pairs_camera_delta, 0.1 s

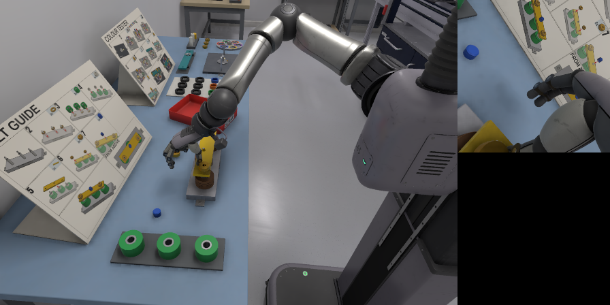R -116 29 752, -2 76 65, -100 -1 -3, 57, tips 8 5 104, 20 74 106, 5 74 105, -8 34 55. Base. Camera 1396, 3 -77 -64

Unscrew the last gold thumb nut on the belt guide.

position x=+3 y=+13 z=-15 rotation rx=-0.1 ry=+0.0 rz=+0.2 grip=-3 thumb thumb_x=+5 thumb_y=+4 thumb_z=+1 index index_x=+0 index_y=+0 index_z=+0 middle middle_x=+0 middle_y=+0 middle_z=+0 ring ring_x=+0 ring_y=+0 ring_z=+0 | base forward=+0 left=+0 turn_left=+0.0
